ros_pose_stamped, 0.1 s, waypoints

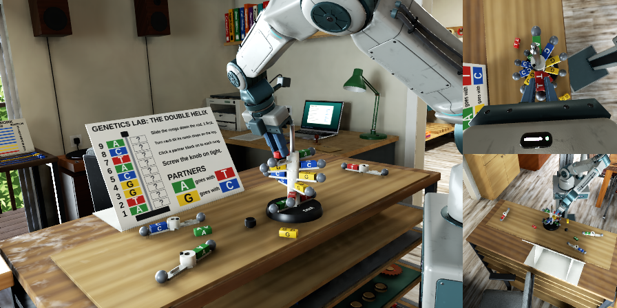R 497 -114 185, -18 -41 -89, -91 41 -1, 17. Camera 182 803 401, 43 -88 -22, -90 -43 -6
pose: {position: {x: 0.4972, y: -0.1143, z: 0.1846}, orientation: {x: 0.528, y: -0.818, z: 0.127, w: 0.191}}
gripper: {position: 0.0173}

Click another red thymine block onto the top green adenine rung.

pose: {position: {x: 0.4975, y: -0.1141, z: 0.1696}, orientation: {x: 0.527, y: -0.818, z: 0.127, w: 0.192}}
gripper: {position: 0.0003}
